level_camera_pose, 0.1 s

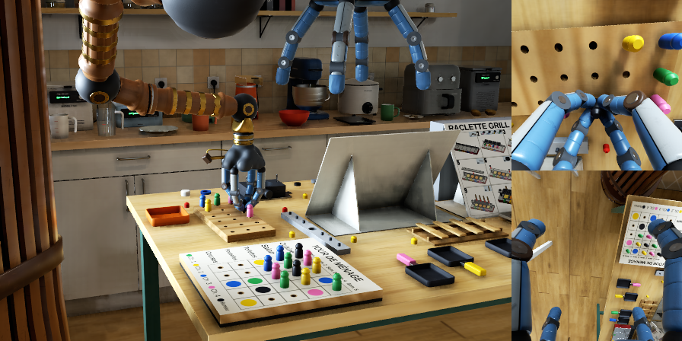R 148 74 966, 0 100 0, 32 0 95, 195, tips 0 -110 179, 109 0 179, 0 109 179, -109 0 179. L -35 503 1736, 0 100 0, -91 0 42, 12, tips 0 15 178, 16 0 178, -1 -17 178, -16 0 178. Camera 551, 0 23 97, 100 0 0
R537519492500600500532500595195t500500500i500500500m500500500r500500500 L491626684500600500409500542012t500500500i500500500m500500500r500500500

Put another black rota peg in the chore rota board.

R537519491500600500532500595195 L491620684500600500409500542000t500479486i469501478m501531478r531500478
